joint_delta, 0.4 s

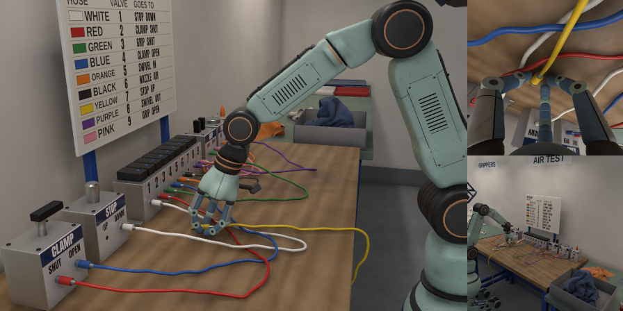R joints -9 3 113 1 31 -93, 490 85 17, 33 10 -94, -19 98 3, 20, tips 0 -34 147, 10 6 146, -8 5 147. Torso joints 73. Base. Camera 173 887 461, 28 -91 -30, -96 -29 -1

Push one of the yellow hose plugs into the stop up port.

R502500505503493496495t500509500i499499501m500500500 B500500500
